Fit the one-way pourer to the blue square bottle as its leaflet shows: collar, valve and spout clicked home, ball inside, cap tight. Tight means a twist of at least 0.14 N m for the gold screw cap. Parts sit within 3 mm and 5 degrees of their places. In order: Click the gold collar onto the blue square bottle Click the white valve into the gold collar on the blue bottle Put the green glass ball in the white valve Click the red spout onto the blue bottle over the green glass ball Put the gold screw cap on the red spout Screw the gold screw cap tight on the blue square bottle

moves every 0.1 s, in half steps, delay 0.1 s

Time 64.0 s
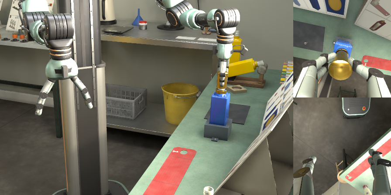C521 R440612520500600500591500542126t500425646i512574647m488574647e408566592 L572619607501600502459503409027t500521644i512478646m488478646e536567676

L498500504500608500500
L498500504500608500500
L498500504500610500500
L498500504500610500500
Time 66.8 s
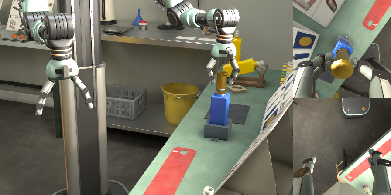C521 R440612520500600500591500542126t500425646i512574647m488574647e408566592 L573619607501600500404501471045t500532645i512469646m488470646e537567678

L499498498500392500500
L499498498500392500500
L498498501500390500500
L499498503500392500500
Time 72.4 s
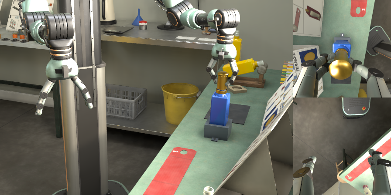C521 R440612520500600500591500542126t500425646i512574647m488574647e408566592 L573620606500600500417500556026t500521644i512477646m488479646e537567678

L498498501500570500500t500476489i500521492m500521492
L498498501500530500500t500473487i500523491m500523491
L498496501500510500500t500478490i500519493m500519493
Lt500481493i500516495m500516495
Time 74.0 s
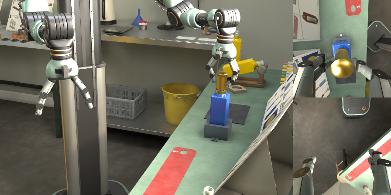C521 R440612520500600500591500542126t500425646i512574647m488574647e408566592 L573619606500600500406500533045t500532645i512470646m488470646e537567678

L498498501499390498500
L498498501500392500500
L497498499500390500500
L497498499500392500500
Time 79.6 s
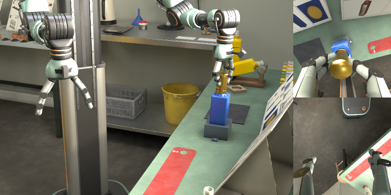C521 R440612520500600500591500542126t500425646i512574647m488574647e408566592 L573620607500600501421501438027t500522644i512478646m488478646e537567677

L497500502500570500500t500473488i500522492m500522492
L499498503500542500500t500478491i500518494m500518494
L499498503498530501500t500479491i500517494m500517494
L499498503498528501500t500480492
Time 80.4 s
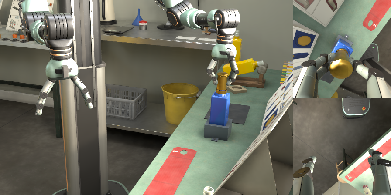C521 R440612520500600500591500542126t500425646i512574647m488574647e408566592 L573620606500600500400500495027t500522644i512478646m488479646e537567678

L498498501500522500500
L498498501500514500500
L498498501500510500500
L499498503500510500500
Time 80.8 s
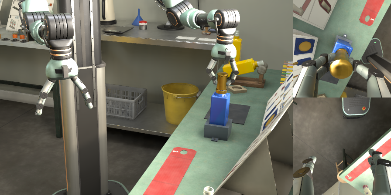C521 R440612520500600500591500542126t500425646i512574647m488574647e408566592 L573620606500600500400500508027t500522644i512478646m488479646e537567678

L499498503500510500500
L498498501500498500500
hold
hold
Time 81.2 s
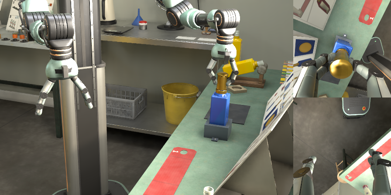C521 R440612520500600500591500542126t500425646i512574647m488574647e408566592 L573620606500600500400500508027t500522644i512478646m488479646e537567678

hold
hold
Lt500479491i500517494m500517494
L499496503t500494498i500505499m500505499
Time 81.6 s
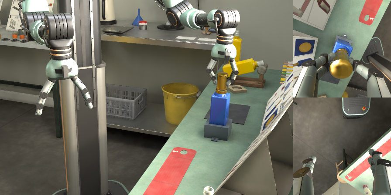C521 R440612520500600500591500542126t500425646i512574647m488574647e408566592 L573620606500600500400500508027t500522644i512478646m488479646e536567678

L499494503t500501500i500499500m500499500
L498492501t500502500i500498500m500498500
L498482504t500502500i500497500m500497500
L498470511t500503500i500496500m500495500
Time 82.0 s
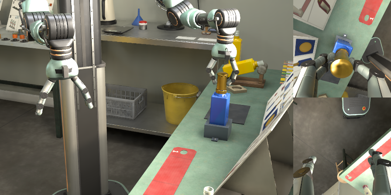C521 R440612520500600500591500542126t500425646i512574647m488574647e408566592 L573618606500600500400500508033t500525645i512475646m488477646e537567678

L502466532t500514500i500487500m500486500
L508468555
L512478579m500490500
L512486590497500499500t500504500
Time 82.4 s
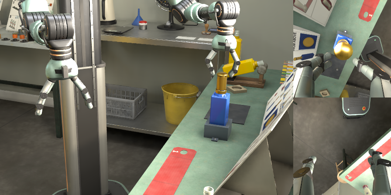C521 R440612520500600500591500543126t500425646i512574647m488574647e408566592 L575612617501600500400501508057t500538645i512464646m488464646e545561692

L510488583
L507486572
L505486557
L502488547
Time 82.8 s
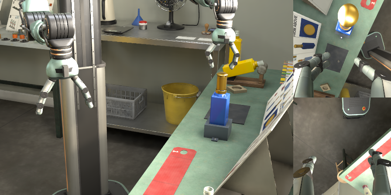C521 R440612520500600500591500542126t500425646i512574647m488574647e408566592 L577610633501600499400501508060t500539645i512463646m488462646e558540711

L501490533
L501492523
L499494513
hold
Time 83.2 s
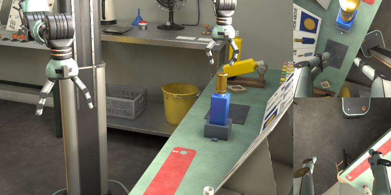C521 R440612520500600500591500542126t500425646i512574647m488574647e408566592 L577609638501600499400501508060t500539645i512463646m488462646e564527714

hold
hold
hold
hold
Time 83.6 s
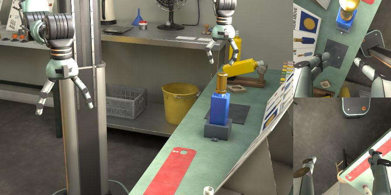C521 R440612520500600500591500542126t500425646i512574647m488574647e408566592 L577609638500600499400501508060t500539645i512463646m488462646e564527714

hold
hold
hold
hold
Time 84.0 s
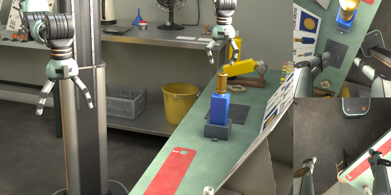C521 R440612520500600500591500542126t500425646i512574647m488574647e408566592 L577609638501600499400501508060t500539645i512463646m488462646e564527714

hold
hold
hold
hold
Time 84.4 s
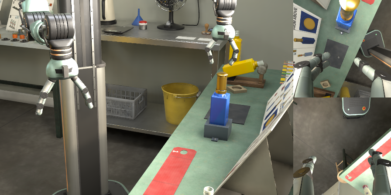C521 R440612520500600500591500542126t500425646i512574647m488574647e408566592 L577609638501600499400501508060t500539645i512463646m488462646e564527714

hold
hold
hold
hold
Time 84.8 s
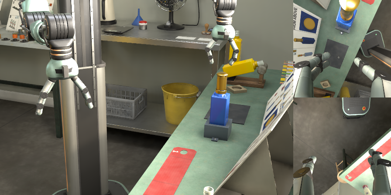C521 R440612520500600500591500542126t500425646i512574647m488574647e408566592 L577609638501600499400501508060t500539645i512463646m488462646e564527714

done
